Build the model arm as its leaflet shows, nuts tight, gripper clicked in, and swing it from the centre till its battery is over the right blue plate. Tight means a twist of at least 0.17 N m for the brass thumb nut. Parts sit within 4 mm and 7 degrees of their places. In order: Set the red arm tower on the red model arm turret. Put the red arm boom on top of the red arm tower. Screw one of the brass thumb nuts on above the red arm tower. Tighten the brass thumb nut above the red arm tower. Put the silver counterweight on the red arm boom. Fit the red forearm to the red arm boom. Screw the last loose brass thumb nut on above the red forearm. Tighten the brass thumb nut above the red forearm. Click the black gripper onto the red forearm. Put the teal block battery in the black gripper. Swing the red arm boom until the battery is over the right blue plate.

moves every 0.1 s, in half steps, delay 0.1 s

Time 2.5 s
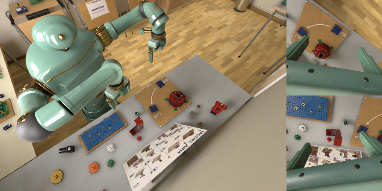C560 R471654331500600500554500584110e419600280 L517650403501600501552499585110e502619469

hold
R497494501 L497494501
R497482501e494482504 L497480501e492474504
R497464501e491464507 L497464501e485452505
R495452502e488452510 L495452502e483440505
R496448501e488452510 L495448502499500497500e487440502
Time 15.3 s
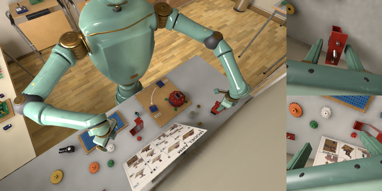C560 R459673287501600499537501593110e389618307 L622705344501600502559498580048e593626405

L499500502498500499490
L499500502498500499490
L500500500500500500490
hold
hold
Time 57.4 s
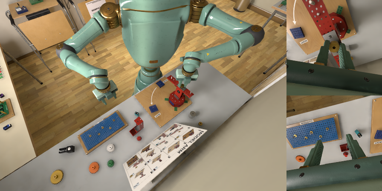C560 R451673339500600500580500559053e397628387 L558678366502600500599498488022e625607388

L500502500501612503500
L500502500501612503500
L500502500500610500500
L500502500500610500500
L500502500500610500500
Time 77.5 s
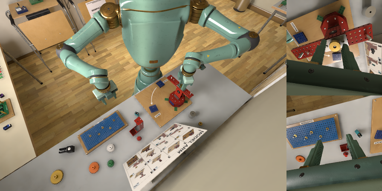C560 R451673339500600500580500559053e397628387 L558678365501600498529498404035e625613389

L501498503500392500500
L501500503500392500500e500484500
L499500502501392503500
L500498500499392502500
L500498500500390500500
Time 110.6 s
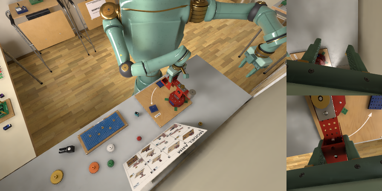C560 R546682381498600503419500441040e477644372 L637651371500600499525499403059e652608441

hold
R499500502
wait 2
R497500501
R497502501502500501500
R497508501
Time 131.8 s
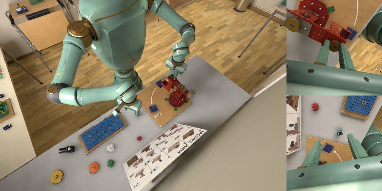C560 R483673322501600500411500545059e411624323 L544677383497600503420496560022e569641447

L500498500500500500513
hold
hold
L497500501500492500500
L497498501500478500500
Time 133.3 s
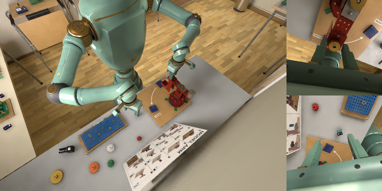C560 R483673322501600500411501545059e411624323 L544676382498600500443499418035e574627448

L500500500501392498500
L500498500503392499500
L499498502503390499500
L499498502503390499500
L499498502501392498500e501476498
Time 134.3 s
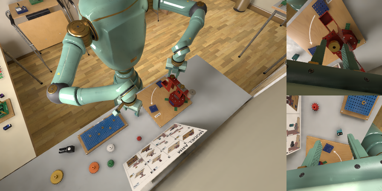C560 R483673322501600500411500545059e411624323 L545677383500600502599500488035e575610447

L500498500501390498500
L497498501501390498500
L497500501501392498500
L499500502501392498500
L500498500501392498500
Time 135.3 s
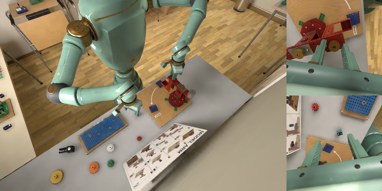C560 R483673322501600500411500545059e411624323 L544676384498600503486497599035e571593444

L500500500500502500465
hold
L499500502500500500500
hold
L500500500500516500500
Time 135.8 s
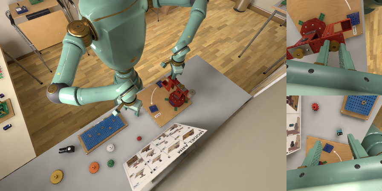C560 R483673322501600500411500545059e411624323 L544677384499600503486497599022e571594444

L500498500499546502500
L500498500499576502500
L499500502499596502500
L499500502499606502500
L499500502499608502500
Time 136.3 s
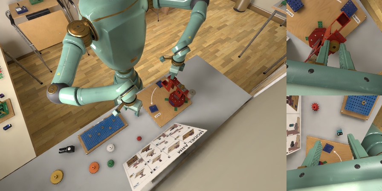C560 R483673322501600500411500545059e410624323 L544676384499600503546498589022e573598445

L499498502499608502500
L499498502497610501500
L499498502497610501500
L499498502499610502500
L497498501499610502500
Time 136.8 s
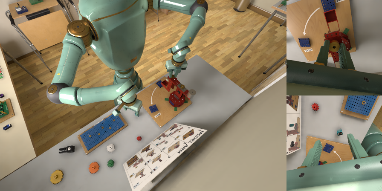C560 R483673322501600500411500545059e410624323 L545676383500600502600500505022e575607447

L497498501497610501500
L497498501497610501500e501536503
L497498501497610501500
L497498501497610501500
L497498501499610502500
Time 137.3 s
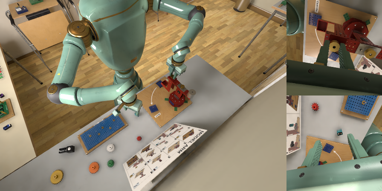C560 R483673322501600500410500545059e411624323 L545677382499600501554501416022e576616448

L497498501499608502500
L499498504497608501500
L499498504497610501500
L497498501499610502500e493536502
L497496501499610502500
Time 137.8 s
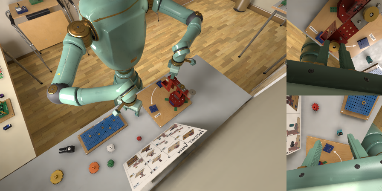C560 R483673322501600500411500545059e410624323 L545677382498600500456499410022e575624448

L497496501499610502500
L497498501499610502500
L497498503497610501500
L497498503497610501500
L499496504499610502500e485534499
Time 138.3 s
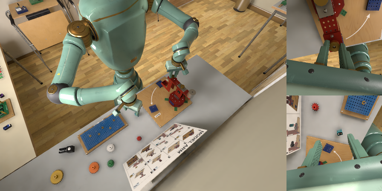C560 R483673322501600500411500545059e411624323 L544677383497600501400497503022e572635448

L499496502499602502500
L497496501499586502500
L497496503500560500500
L497496503500528500500
hold
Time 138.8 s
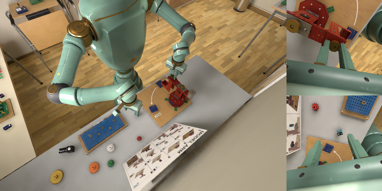C560 R483673322501600500411500545059e410624323 L544677383497600503423496564022e569640448

hold
L497496503500498500514
L497496503500498500513
L499498502
hold
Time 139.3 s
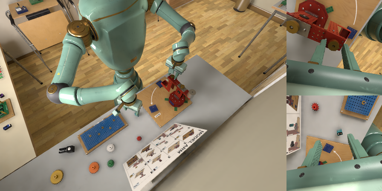C560 R483673322501600500411501545059e411624323 L543676383497600502424496565035e569640448

L500500500500498500500
L499500502500484500500
L499502502501466498500
L500500500501434498500
L500500500501406498500e512476502
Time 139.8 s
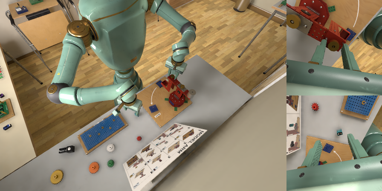C560 R483673322501600500411500545059e411624323 L543677383498600502413497549035e570639448

L500500500501394498500
L500498500501392498500
L500498500501392498500
L499498502500392500500e508474501
L499498502503392499500
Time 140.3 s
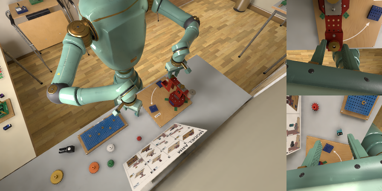C560 R483673322501600500411500545059e411624323 L544677382498600501412499452035e573631448

L499498502503392499500
L500498500501392498500
L500498500501392498500
L499498502501392498500e504474499
L499498502501392498500
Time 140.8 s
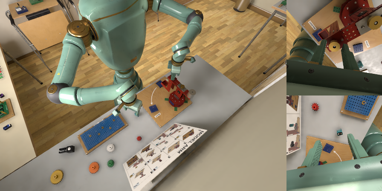C560 R483673322501600500411500545059e411624323 L545677382499600500496500400035e575622448

L500498500503390499500
L500498500503390499500
L500498500501392498500
L499498502501394498500
L499498502503392499500
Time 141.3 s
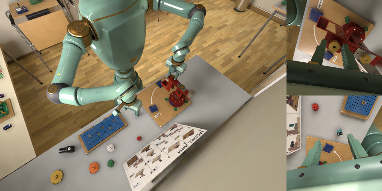C560 R483673322501600500411500545059e411624323 L545677383500600501589500454035e576612447

L497498501503392499500
L498498499501392498500
L500498500501392498500
L499498502501392498500e497476497
L499500502501392498500
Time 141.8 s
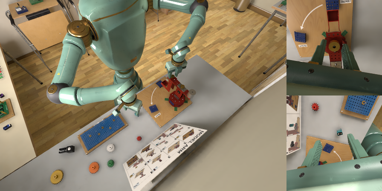C560 R483673322501600500411500545059e411624323 L545676384500600503585498552035e575604446

L499500502501390498500
L500498500501392498500
L498498499503392499500
L498498499502400501500
L500498500500438500500
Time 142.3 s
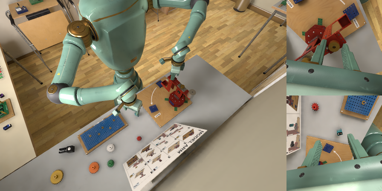C560 R483673322501600500411500545059e411624323 L544676383498600504501496600035e572596444

L499498502500478500500
hold
L500500500500500500465
L500500500
hold
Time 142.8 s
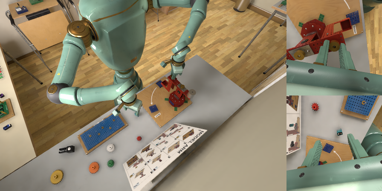C560 R483673322501600500411500545059e411624323 L544676384498600504491496600023e572595444

hold
L500498500498506499500
L499498502498532499500
L499498502500562500500
L499498502499586502500
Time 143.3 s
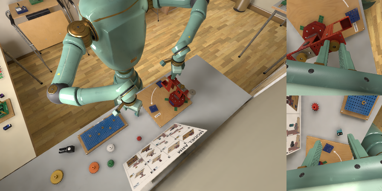C560 R483673322501600500411500545059e411624323 L544676384499600503515497599022e573597445

L499500502499602502500
L499500502497608501500
L499500502499610502500
L499500502499610502500
L499500502499608502500
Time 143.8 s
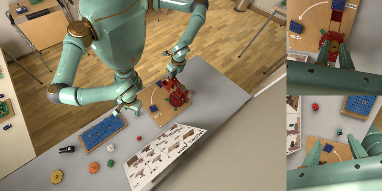C560 R483673322501600500411500545059e411624323 L545677384500600502592499540022e575606446

L499498502499610502500
L499498502499610502500
L499498502497610501500
L497500501497610501500
L497500501499608502500
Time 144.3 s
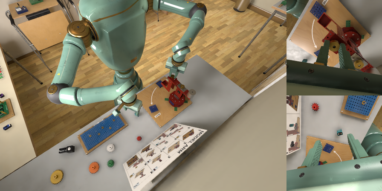C560 R483673322501600500411500545059e411624323 L545677383500600501587501450022e576612447

L499500502499610502500
L499498502499610502500
L499498502497610501500
L499498502497610501500e495538502
L499498502499610502500
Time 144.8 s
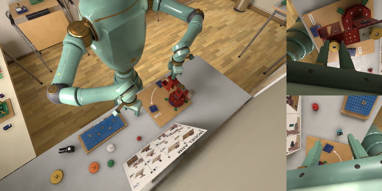C560 R483673322501600500411500545059e411624323 L545677382499600500500500400022e575620448

L497498501499608502500
L497498501499610502500
L499498502499610502500
L499498504499610502500
L499500504499610502500
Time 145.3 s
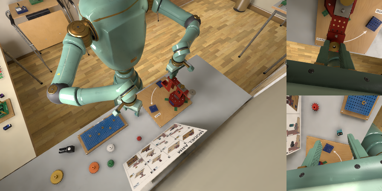C560 R483673322501600500411500545059e411624323 L544677382497600501414498448022e573629448

L499498502499610502500e487536500
L499498502499610502500
L497498501499608502500
L497498501499594502500
L499498502499574502500
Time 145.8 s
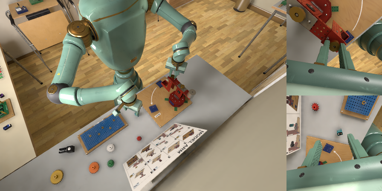C560 R483673322501600500411500545059e411624323 L544677383498600503412497547022e570638448

L499498504499542502500
L499498504500514500500
L499498502500502500500
hold
hold
L497498501500500500514
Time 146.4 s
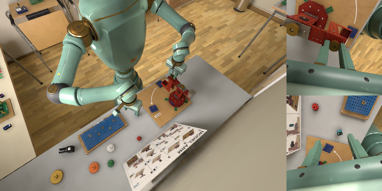C560 R483673322501600500411500545059e411624323 L544677383497600502427496568022e569641448

L497498501500500500513
hold
L499500502
L501500503500496500500
L499500502500484500500
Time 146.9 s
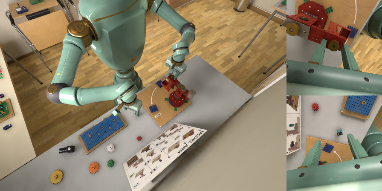C560 R483673322501600500411500545059e411624323 L544677383497600502427496568035e569641448

L500500500500466500500
L500500500503434499500e506486500
L500500500503406499500
L500500500501394498500
L501498503501392498500
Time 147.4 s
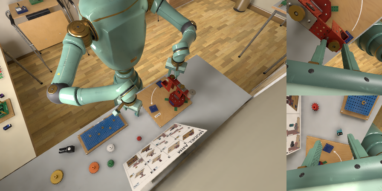C560 R483673322501600500411500545059e411624323 L544677383497600502404496527035e570637448

L499498502501392498500
L499498502501392498500e510472502
L497498501503392499500
L497498501503392499500
L500498500501392498500
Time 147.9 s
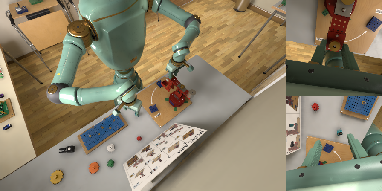C560 R483673322501600500411500545059e411624323 L544677382498600501435499424035e574627448

L500498500501390498500e504474499
L500498500503392499500
L500498500503392499500
L500500500501392498500
L499500502501392498500
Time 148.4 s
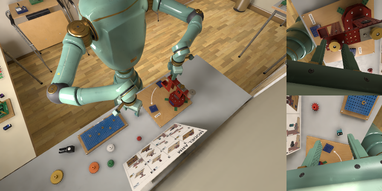C560 R483673322501600500411500545059e411624323 L545677382499600500532501405035e575619448

L499498502503392499500
L500496500503392499500
L500498500501392498500
L497498501501392498500
L499498502503392499500
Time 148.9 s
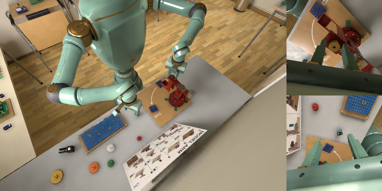C560 R483673322501600500411500545059e411624323 L545677383500600501595500468035e575611447

L499500502503390499500e497474497
L500500500501392498500
L500498500501392498500
L499498502501392498500
L499498502503392499500
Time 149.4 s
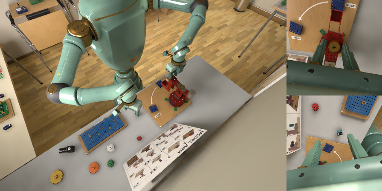C560 R483673322501600500411500545059e411624323 L545677384500600503576498565035e574603446

L500498500503392499500
L500498500501400498500
L500498500501436498500
L499498502500478500500
L499500502
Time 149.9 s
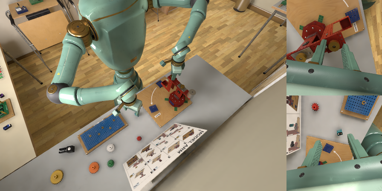C560 R483673322501600500411500545059e411624323 L544677384499600504497496600035e572595444

L499500502500500500465
hold
hold
hold
L498498499500506500500
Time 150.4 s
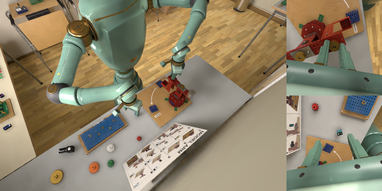C560 R483673322501600500411500545059e411624323 L544677384499600504496496600022e572595444

L500498500499532502500
L499498502497562501500
L499500502497586501500
L499500502499602502500
L497498501499608502500
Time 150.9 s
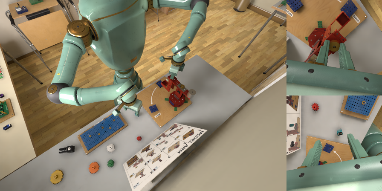C560 R483673322501600500411500545059e410624323 L545677384500600503546497589022e573599445

L497498501499610502500
L497498501499610504500
L499498502499608504500
L499500502499608502500
L497500501497610501500
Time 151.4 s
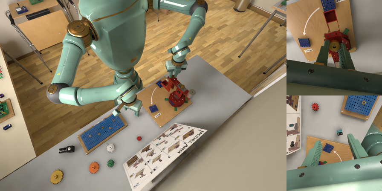C560 R483673322501600500411500545059e410624323 L545677383500600502600500505022e575608447

L499500502497610501500
L499500502499610502500e502534505
L499498502499610502500
L499500502499610502500
L499500502499608502500
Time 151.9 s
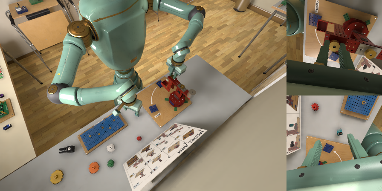C560 R483673322501600500411500545059e411624323 L545677383500600501555501416022e576617448

L499500502497608501500
L500498500499610502500
L500498500499610502500e493538502
L499498502497610501500
L499500502497610501500
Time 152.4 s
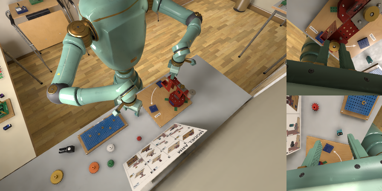C560 R483673322501600500411500545059e410624323 L545677382498600501455500410022e574625448

L497500501499608502500
L497500501499610502500
L499500502499610502500
L499500502499610502500
L499500502499610502500e485536499
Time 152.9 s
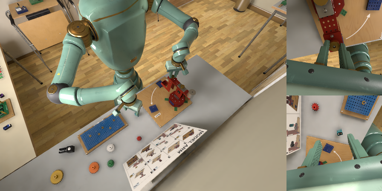C560 R483673322501600500411500545059e411624323 L544677383497600502400497493022e572633448

L499498502499606502500
L497498501499594502500
L497498501499576502500
L499498502499544502500
hold
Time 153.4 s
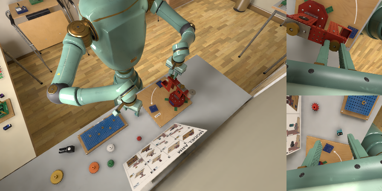C560 R483673322501600500411500545059e411624323 L544677383497600503430496572022e569641448

hold
hold
L497498501500500500514
L497498501500500500513
hold
hold
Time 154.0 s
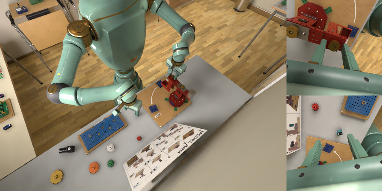C560 R483673322501600500411500545059e411624323 L544677383497600503431496572035e569641447

L500500500500490500500
L500500500500476500500
L499500502501450498500
L499500502501418498500e510482502
L500498500501398498500
